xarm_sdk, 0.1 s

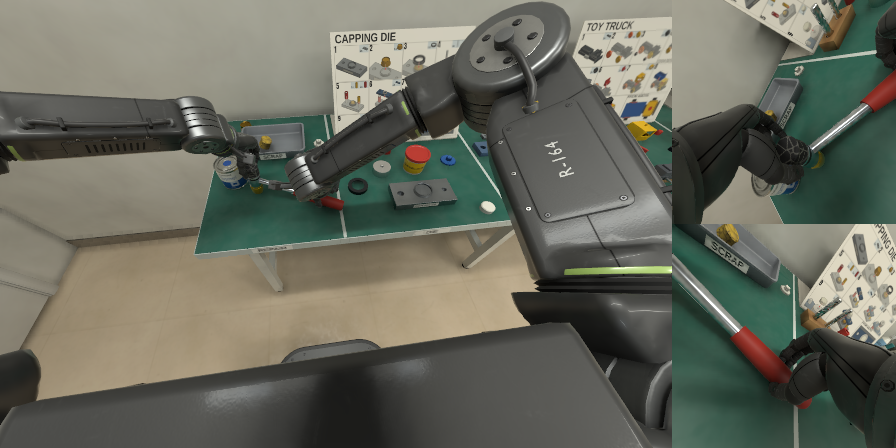R 513 -21 27, 0 0 -100, 94 -35 0, 23, tips 12 21 104, 19 56 105, 6 57 105, -9 36 47, -18 35 42. L 579 148 98, 6 15 -99, -92 38 0, 27, tips 13 -12 104, 13 -66 105, 5 -37 62, -9 -34 55, -18 -33 49. Base. Camera 123 -9 497, 54 -7 -84, -13 -99 0
right.set_servo_cartesian([513.5, -21.0, 27.4, 179.8, 0.0, 69.3])
right.set_gripper_position(239)
right.move_thumb(12.3, 21.4, 103.8)
right.move_index(19.3, 56.3, 105.0)
right.move_middle(5.7, 56.9, 105.4)
right.move_ring(-8.6, 36.0, 46.7)
right.move_little(-18.2, 34.8, 42.5)
left.set_servo_cartesian([579.5, 147.7, 97.9, 179.7, 9.1, -112.5])
left.set_gripper_position(286)
left.move_thumb(13.0, -11.7, 104.3)
left.move_index(12.7, -66.4, 105.5)
left.move_middle(5.5, -36.5, 62.2)
left.move_ring(-8.6, -33.7, 54.8)
left.move_little(-17.8, -32.8, 49.3)
base.move(0.0, 0.0, 0.0)

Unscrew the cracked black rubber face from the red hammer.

right.set_servo_cartesian([514.3, -20.5, 24.7, 179.8, 0.0, 69.2])
right.set_gripper_position(84)
right.move_thumb(15.9, 38.2, 98.9)
right.move_index(18.4, 48.4, 103.1)
right.move_middle(5.3, 47.8, 101.9)
right.move_ring(-8.7, 36.2, 46.4)
right.move_little(-17.8, 34.8, 42.5)
left.set_servo_cartesian([580.3, 148.4, 98.2, 176.2, 8.3, -137.6])
left.set_gripper_position(287)
left.move_thumb(12.9, -11.9, 104.3)
left.move_index(13.0, -67.0, 105.5)
left.move_middle(5.5, -36.5, 62.4)
left.move_ring(-8.6, -33.7, 55.2)
left.move_little(-17.3, -33.0, 49.0)
base.move(0.2, 0.1, 0.0)
